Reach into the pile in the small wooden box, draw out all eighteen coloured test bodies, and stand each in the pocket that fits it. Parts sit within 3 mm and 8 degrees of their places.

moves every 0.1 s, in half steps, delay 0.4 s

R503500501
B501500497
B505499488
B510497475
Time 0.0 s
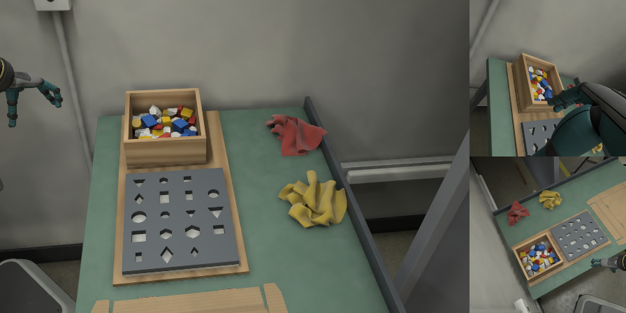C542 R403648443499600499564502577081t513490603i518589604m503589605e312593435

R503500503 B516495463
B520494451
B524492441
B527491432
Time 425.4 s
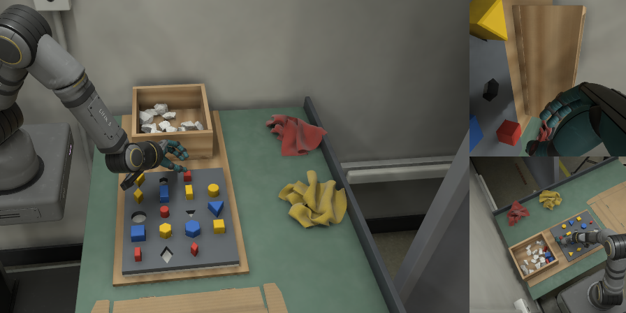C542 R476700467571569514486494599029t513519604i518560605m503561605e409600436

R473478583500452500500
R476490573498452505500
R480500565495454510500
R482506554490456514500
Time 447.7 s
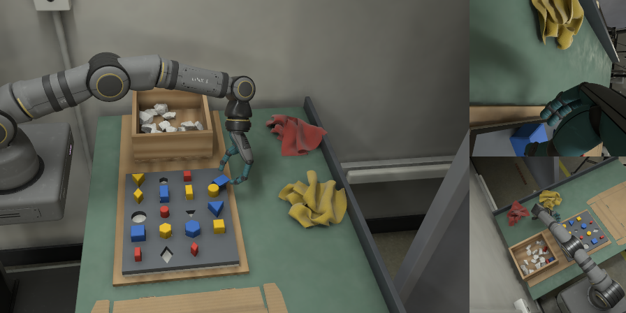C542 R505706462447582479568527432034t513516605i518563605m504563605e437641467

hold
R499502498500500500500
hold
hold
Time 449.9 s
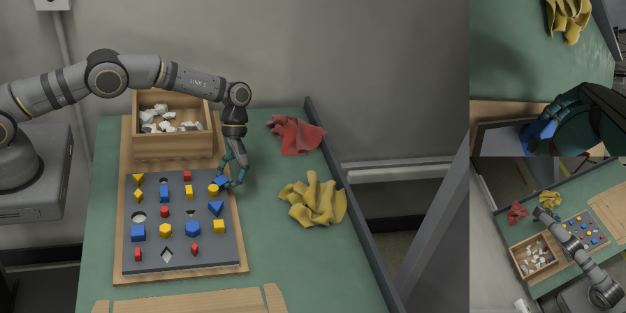C542 R503710461447582479568527432022t512521605i518555606m504556606e436638468

Ri500492498
hold
R500496500
R502488499
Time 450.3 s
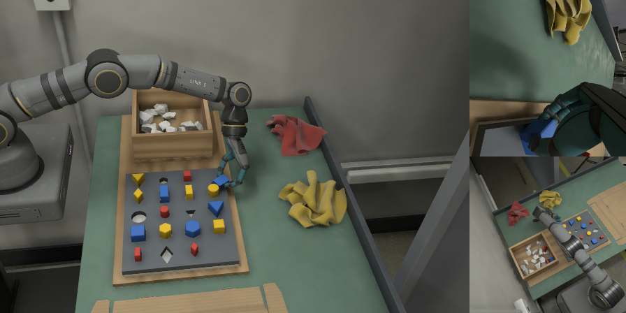C542 R503710461447582479568527432020t513523604i517555605m504556605e436638468

R503476501
R503462503501500497500
R502452499503498492500
R502450493509496484500
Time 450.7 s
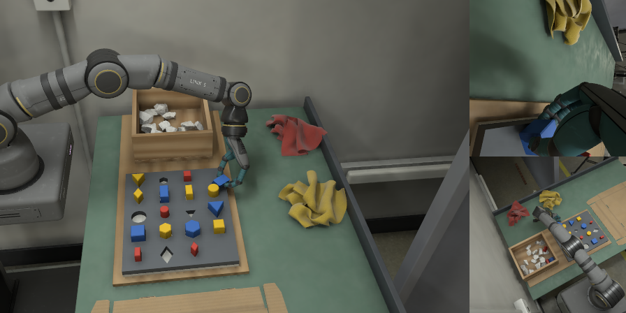C542 R503710461447582479568527432020t513523604i518555605m503556605e436638468

R497454482516492475500
R491460471520492469500
R485464461525490465500
R480468452526490462500
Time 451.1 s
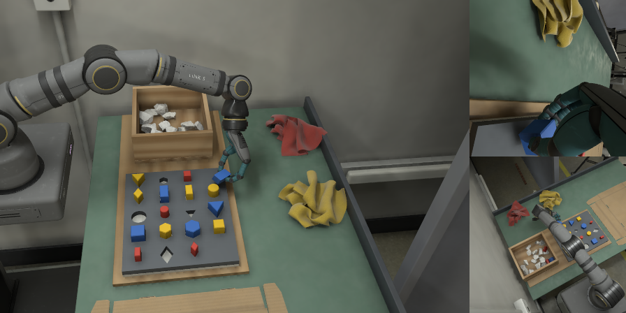C542 R504705462448583480569527433020t513523604i518555605m503556605e436636468

R478472446528490460500
R475474445528492460500
R471478440528494462500
R466480438528496462500
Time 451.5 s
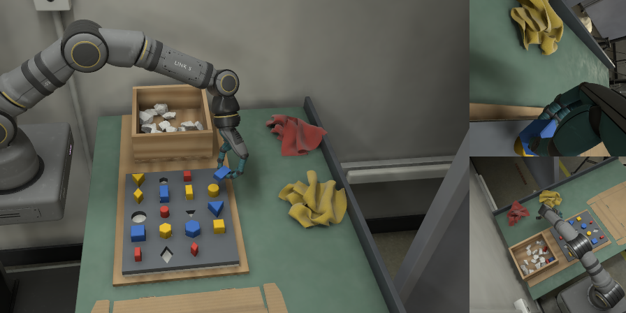C542 R503699458463592487576521439020t513523604i518555605m503556605e429621464

R463484435529496463500
R464486432529498463500
R464488432530498465500
R462492433532498466500
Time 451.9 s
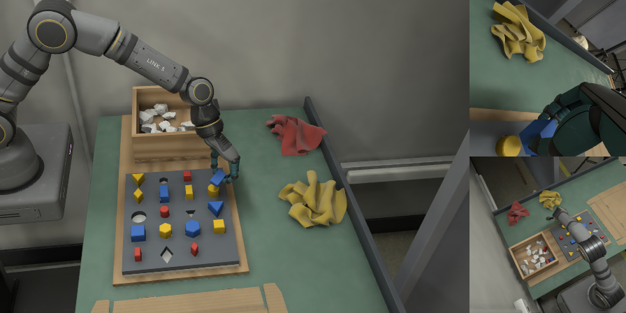C542 R500695450484599500583513445019t513523604i518555605m503556605e418606458

R459498432532498466500
R459502430530500467500
R459504430530500467500e461494408
R457504431531502469500
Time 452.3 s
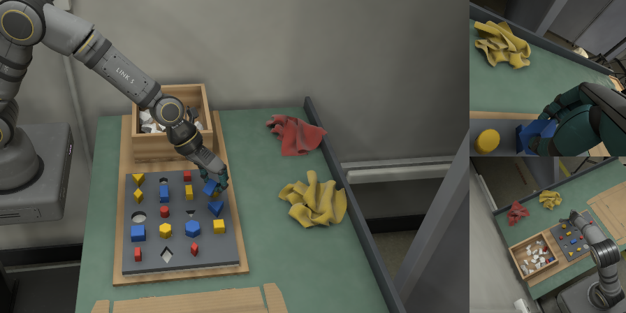C542 R496693441501599513585506447019t513523604i518555605m503556605e409599451

R454508430536500469500
R449512427538500471500
R446516426540500470500
R446518424540500470500
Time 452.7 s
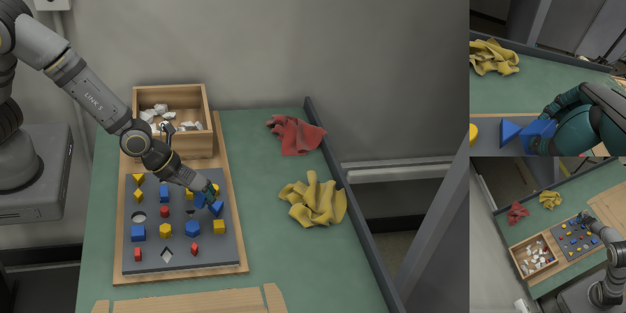C542 R490693431518594529586499448019t513523604i518555605m503556605e402596439

R445522422541502472500
R446524420541502472500
R450528423538502475500
R454534434533500479500
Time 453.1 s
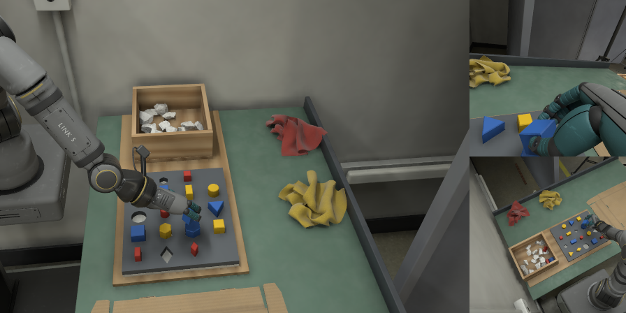C542 R483695419534581548585495448019t512524604i518555605m503556605e398598426

R465538451524500485500
R477536472
R489530487507500495500
hold
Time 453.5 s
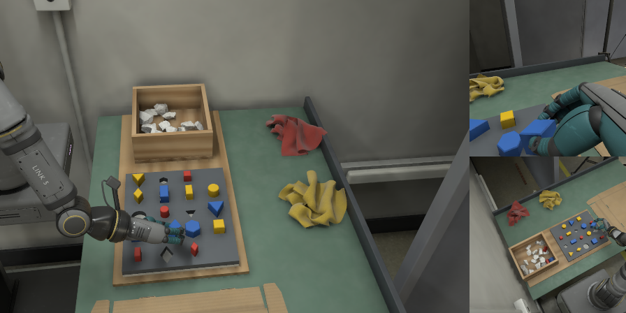C542 R475698408545563563584494446019t512524604i518555605m503556605e397604413

hold
hold
hold
R501502502
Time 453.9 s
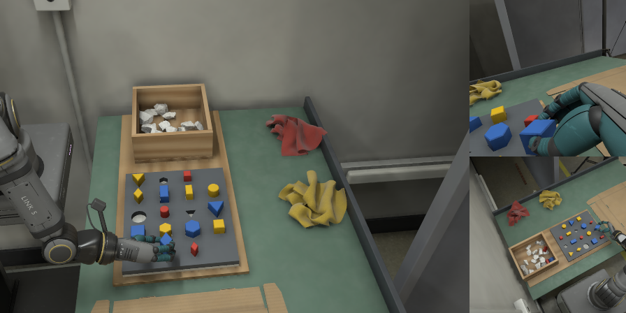C542 R471703403548555568584494445019t512524604i518555605m503556605e397610404

R501506502503498501500
R501510502
R500514500504496500500
R500514500
R501512502
R501508502502498499500
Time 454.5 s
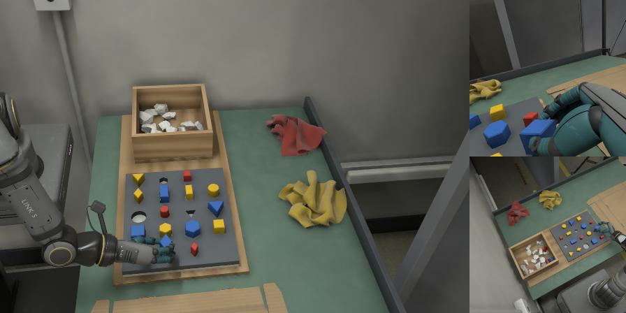C542 R471704403548555568584494445019t512524604i518555605m503556605e397612403

hold
hold
hold
R500502500t501512497i499491497
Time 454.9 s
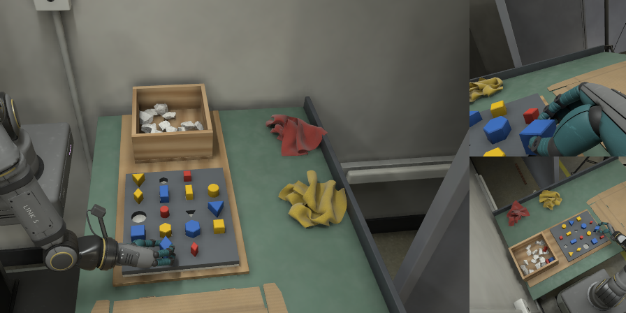C542 R471706403547554570584495447019t512524604i518555605m503556605e398614401

hold
R497504499
R497506499
R497508499
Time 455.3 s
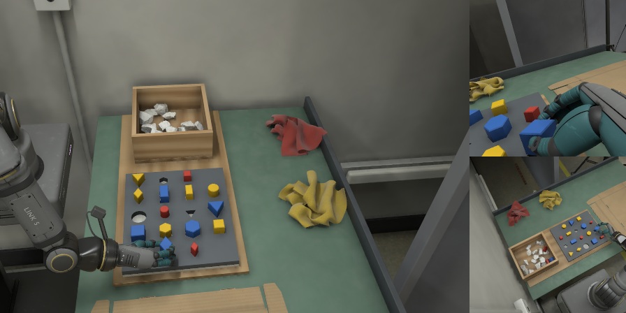C542 R471706404547553570585495447019t512524604i518555605m503556605e398614401

R499512498
R499514498e496512489
R500514500
R500512500
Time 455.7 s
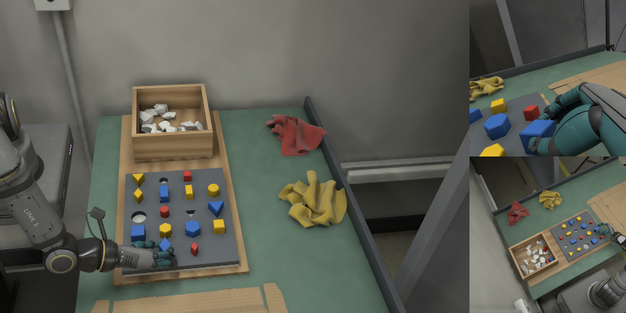C542 R471707404547553570585495447019t512523604i517554605m503555605e398615401

R499510503
hold
hold
R500502500
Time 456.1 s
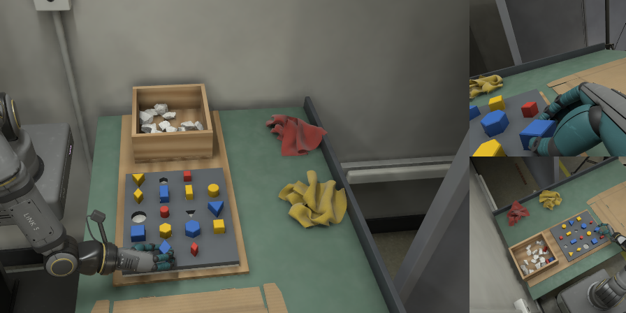C542 R471709403547553570585495447019t512523604i517554605m503555605e398616399

hold
hold
hold
Rt501506499i500496499m500498500
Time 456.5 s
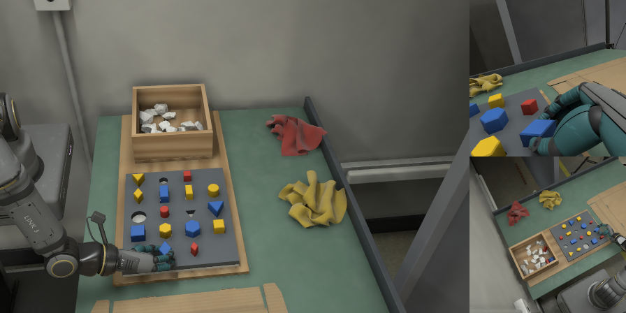C542 R471710403547553570585495447019t512524604i517554605m503556605e398617398

Rt499500500i500499500m500499500
Rt500499500i500501500m500501500
Rt500498500i500501500m500502500
Rt500498500i500502500m500502500
Rt500497500i500502500m500503500
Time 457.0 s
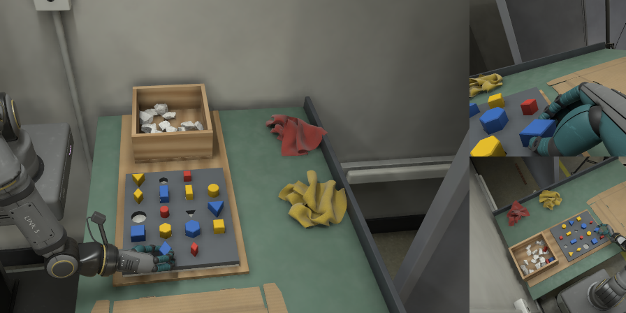C542 R471710403547553570585495447019t512523604i517555605m503556605e398618398

Rt500495500i500506500m500504500
Ri500505500
hold
Ri500501500
Rt501499500
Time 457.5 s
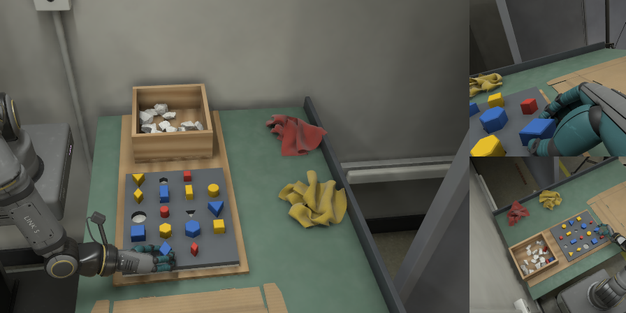C542 R470710403547553570585495447025t512521604i518558605m503559606e398618398

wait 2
R501472504498500501500
R506448511494498502500
R514442525485494506500
R519456538479492508500
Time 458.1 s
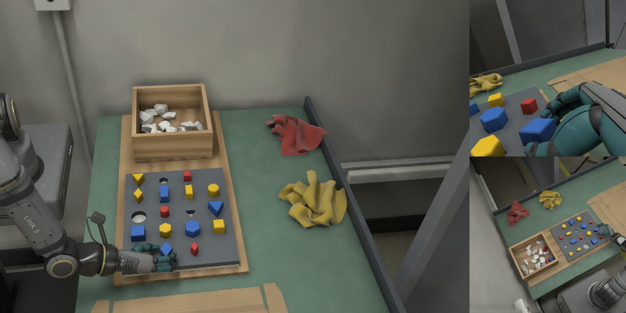C542 R470710403547553570585495447033t513517604i518562605m503562606e398618398

R517476534481492507500
hold
hold
hold
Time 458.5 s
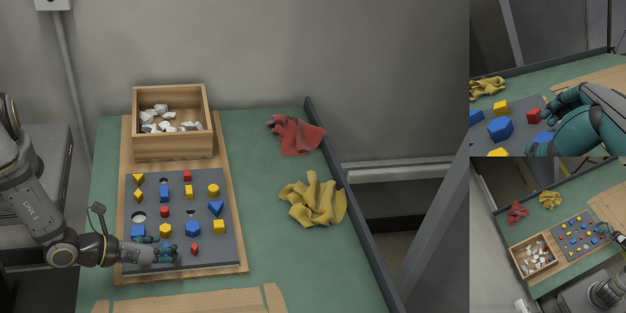C542 R471704405545557569586494449033t513516604i518562605m503562606e397613402

hold
R514498525486496503500t500503500i500498500m500496500
R523498549475492507500t500505500i500495500m500494500
R532498573463486510500
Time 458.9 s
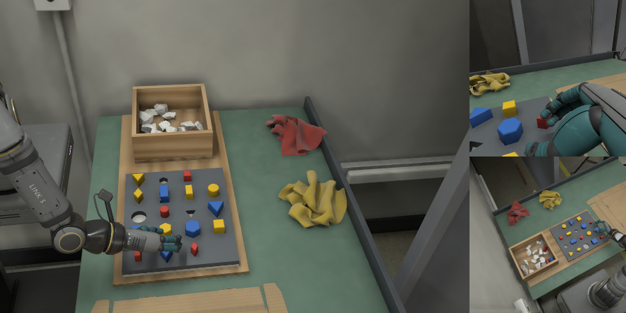C542 R473702409542563566587493452033t513516604i518562605m503562606e397608407

R534500583459484509500t500504500i500496500
R534500590456482508500t500503499m500498499
R533498594456482508500t500501500m500500499
R533494599455482506500t500502500i500498500m500499500
R529490600455482506500t500506499i500495499m500498500
